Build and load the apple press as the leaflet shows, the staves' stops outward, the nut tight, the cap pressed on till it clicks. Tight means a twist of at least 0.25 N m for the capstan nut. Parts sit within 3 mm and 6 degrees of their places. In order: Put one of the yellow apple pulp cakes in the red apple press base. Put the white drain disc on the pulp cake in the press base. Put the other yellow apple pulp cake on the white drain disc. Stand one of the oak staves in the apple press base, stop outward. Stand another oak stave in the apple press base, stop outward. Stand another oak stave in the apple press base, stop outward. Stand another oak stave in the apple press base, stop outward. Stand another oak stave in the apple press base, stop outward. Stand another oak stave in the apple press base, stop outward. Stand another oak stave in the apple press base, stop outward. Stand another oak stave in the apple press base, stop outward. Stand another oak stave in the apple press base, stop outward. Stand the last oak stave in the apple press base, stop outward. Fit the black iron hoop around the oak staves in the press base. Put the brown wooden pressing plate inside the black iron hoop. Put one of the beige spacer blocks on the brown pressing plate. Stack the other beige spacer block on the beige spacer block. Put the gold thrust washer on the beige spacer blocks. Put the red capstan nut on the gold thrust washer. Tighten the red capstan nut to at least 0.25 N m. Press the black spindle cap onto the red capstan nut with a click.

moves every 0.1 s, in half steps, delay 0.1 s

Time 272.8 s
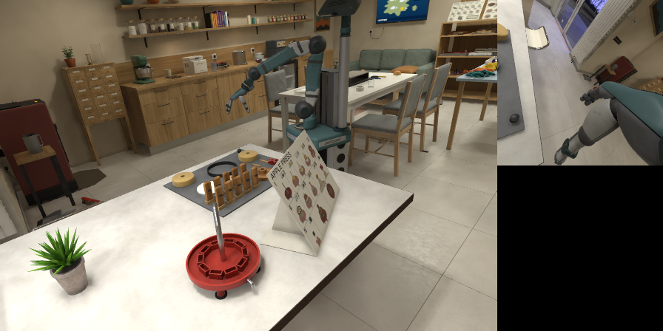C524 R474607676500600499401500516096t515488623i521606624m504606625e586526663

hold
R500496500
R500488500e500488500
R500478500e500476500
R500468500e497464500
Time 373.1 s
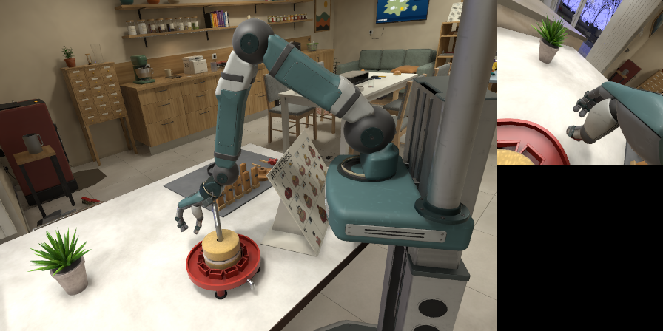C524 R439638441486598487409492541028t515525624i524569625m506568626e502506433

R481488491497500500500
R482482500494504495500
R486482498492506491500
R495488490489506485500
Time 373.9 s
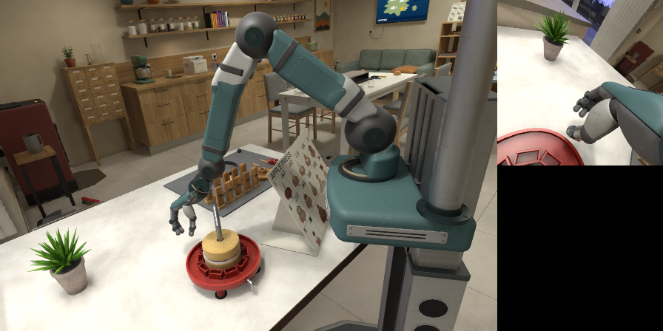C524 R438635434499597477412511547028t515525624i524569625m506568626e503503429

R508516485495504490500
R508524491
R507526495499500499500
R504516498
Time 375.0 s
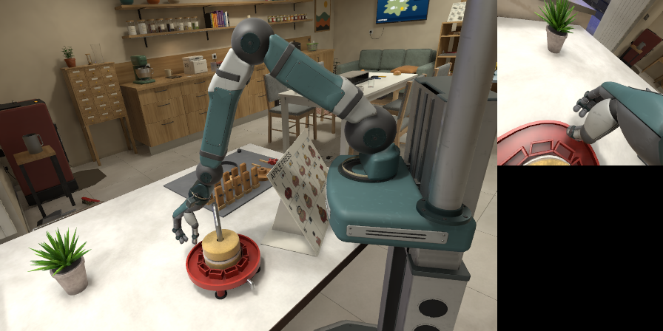C524 R440640431505596473414518548028t515525624i524569625m506568626e501505428

hold
hold
R500516494
R499532492500498500500
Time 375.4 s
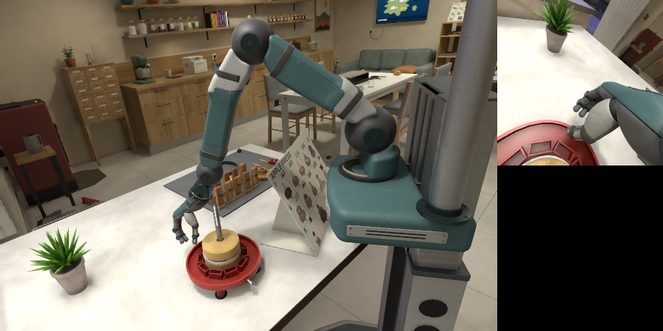C524 R440641431505596473414518548028t515525624i524569625m506568626e500506428

R498538493
R498534496
R499528499
R496520502
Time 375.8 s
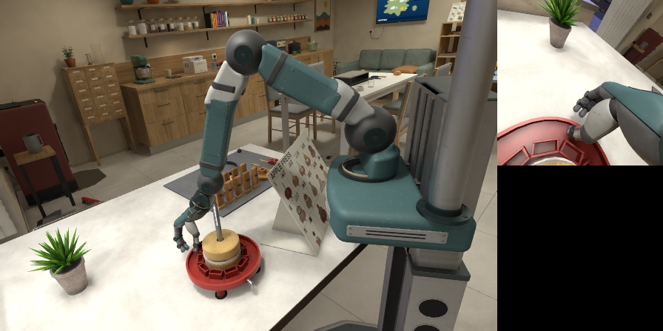C524 R439649430505596473414518547028t515525624i524569625m506568626e496512428

R490510505
R485502505
R483502507
R483500507
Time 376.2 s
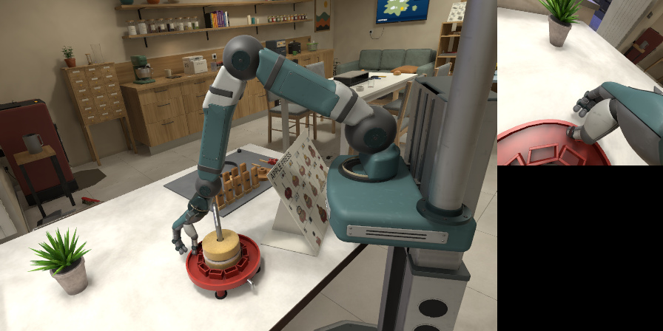C524 R437650431505596473414518547031t515523624i524569625m506568626e495514429

R482500508t501505500
R479500508
R478500507t502512499
R476500509500502503500t503516498
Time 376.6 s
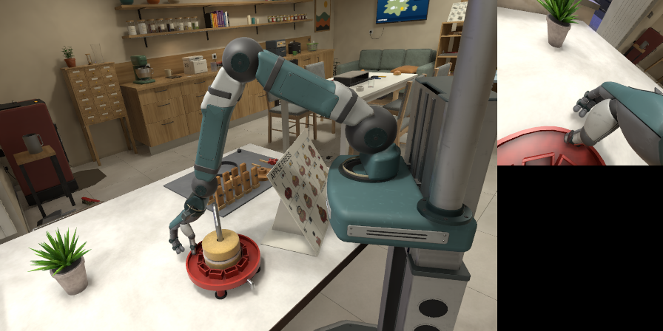C524 R435650432506596474414518547040t513513626i524569625m506568626e494515429

R475500510t504520497
R472498510t505525497
R468498512t506531496
R465498512t507536495
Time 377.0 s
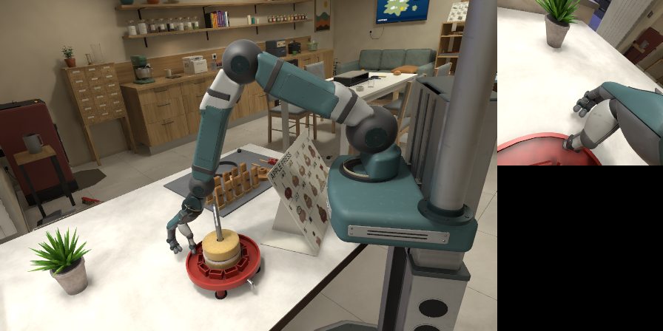C524 R433650432506596474414518548049t511505625i524569625m506568626e494516430

R462496512500502503500t509542494
R460496515t510548493
R456496517t511553491
R453494517t512557489
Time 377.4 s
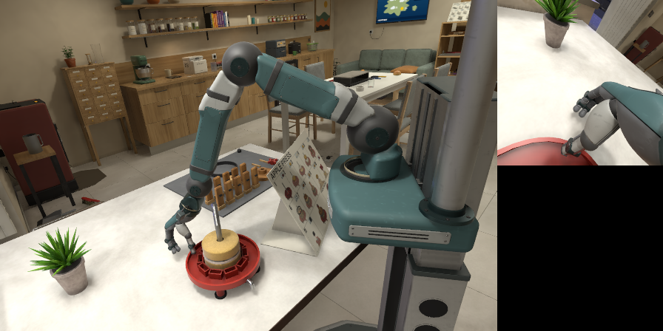C524 R431651433506596474414518548055t510499624i524569625m506568626e493517430

R450494517t512559488
R449494519499504504500
hold
R464496514500502503500
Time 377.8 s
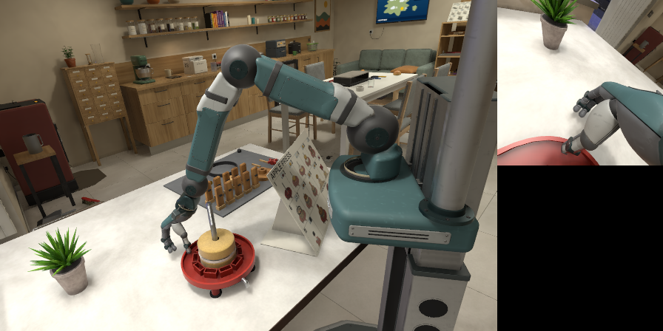C524 R427650434505596473415518549047t512506625i524569625m506568626e492519430

hold
Rt508538487
hold
Rt507536487
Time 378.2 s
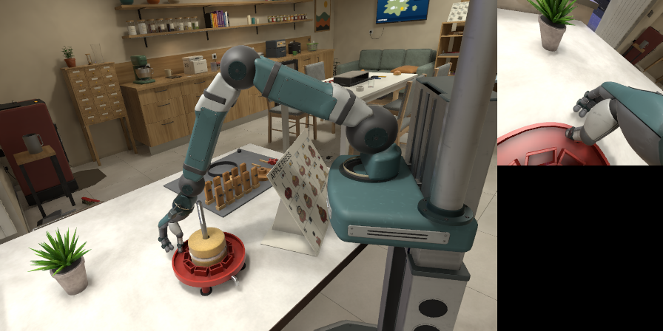C524 R425650435506596474415519549032t515521625i524569625m506568626e492519431

R485500508
R497498503
R507496498
R507484498t506531488
R501466501t504526490
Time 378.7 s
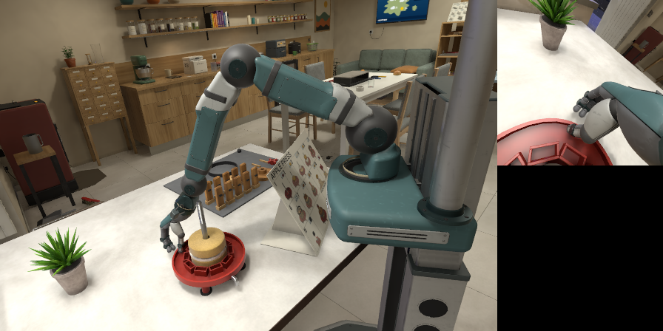C524 R427650434505596473415518549024t517530623i524569625m506568626e493518430

R495442503500500503500t503520492
R490430505t503516494
R488432505t497484506
R481430510501498499500t495475509
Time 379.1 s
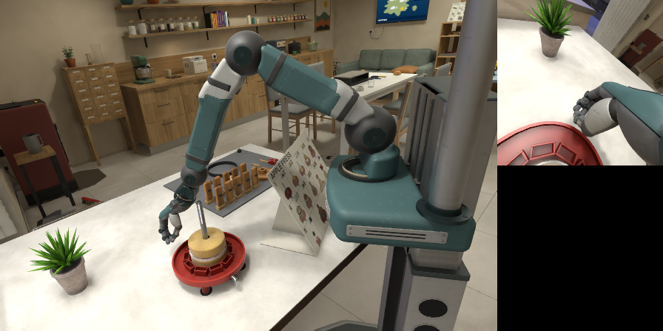C524 R427638435504596474414517549001t520552615i524569625m506568626e499508429

R483442517507488493500t495476508
R492458527513474488500
R504476538523456480500t499494501
R517488547527438473500
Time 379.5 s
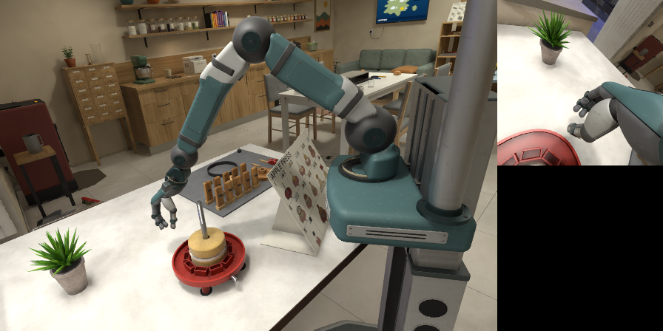C524 R425627439513597482410519538027t515527624i524569625m506568626e502504431

R523494552527426470500
R526496555525422469500
R529496558522418469500
R531496559517416469500
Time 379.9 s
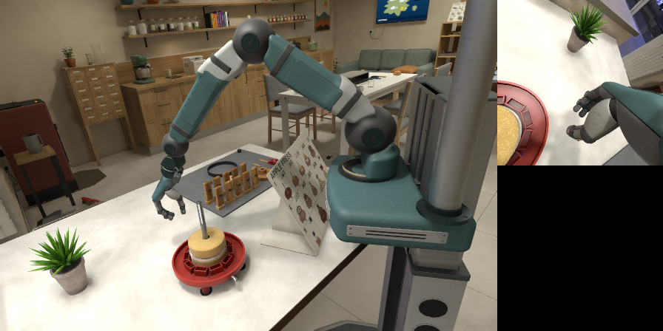C524 R430626450533594510406534499028t515525624i524569625m506568626e502506433

R532496560512416471500
R534496562507414471500
R535496560503416473500
R535494560498416475500
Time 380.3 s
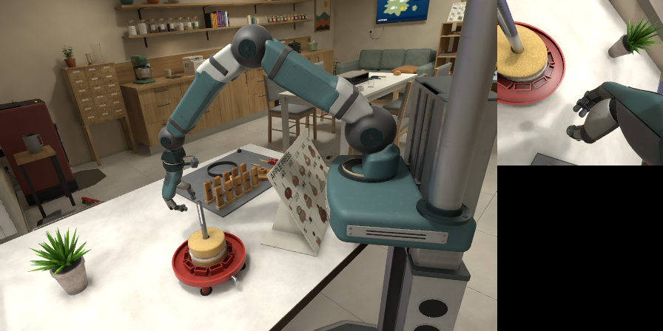C524 R437625463537583541431554451028t515525624i524569625m506568626e500509438

R535494563493416475500
R536494564489418477500
R536494564485420478500
R536492564479420481500
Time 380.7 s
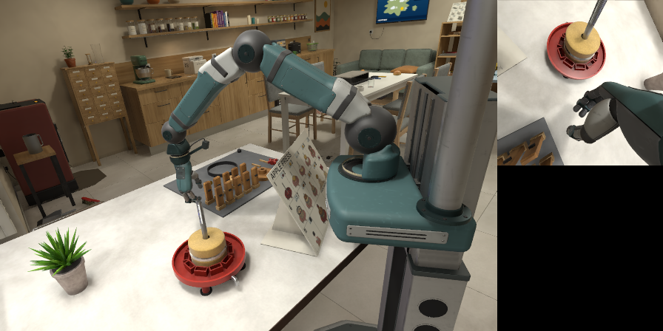C524 R444624477520580556482560422028t515525624i524569625m506568626e501512444

R535492566475422483500
R532492566471424488500
R532494566468428491500
R531496562466434494500
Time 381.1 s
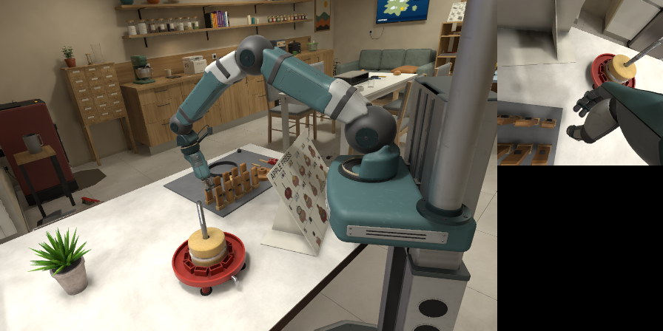C524 R452622493497590544542541419028t515525624i524569625m506568626e503516456

R526510552469444496500
R517526539474458499500
R507538519484476500500
R502540504
